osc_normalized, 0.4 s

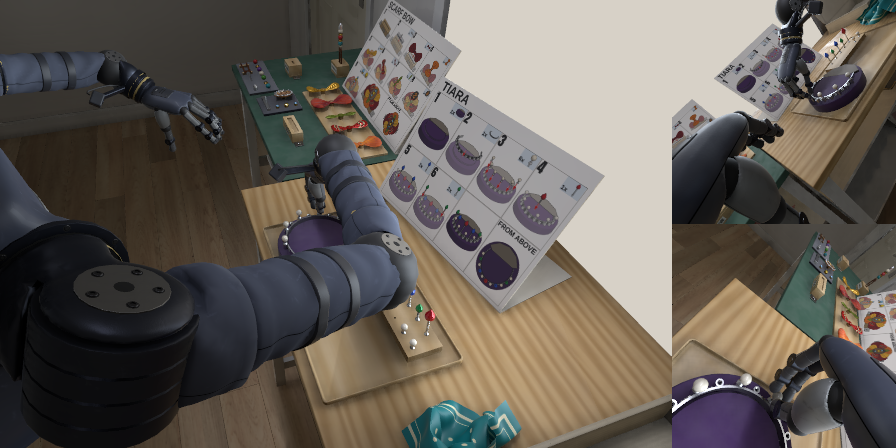R 626 69 69, 5 -1 -100, 56 83 1, 2, tips 14 37 124, 24 55 125, 6 52 125, -10 43 56, -22 42 51. L 546 365 146, 15 -31 -94, -41 85 -35, 96, tips 15 12 123, 21 -106 124, 4 -106 125, -13 -107 122, -28 -104 102. Base. Camera 7 -477 738, 59 47 -66, 63 -78 1

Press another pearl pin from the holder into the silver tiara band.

[0.003, -0.006, 0.048, 0.000, 0.000, 0.000, 0.82, -0.019, -0.072, 0.016, 0.009, 0.053, 0.015, 0.000, 0.031, 0.005, 0.000, 0.000, 0.000, 0.000, 0.000, 0.000, 0.000, 0.000, 0.000, 0.000, 0.000, 0.000, -1.00, 0.000, 0.000, 0.000, 0.000, 0.000, 0.000, 0.000, 0.000, 0.000, 0.000, 0.000, 0.000, 0.000, 0.000, 0.000, 0.000, 0.000, 0.000]
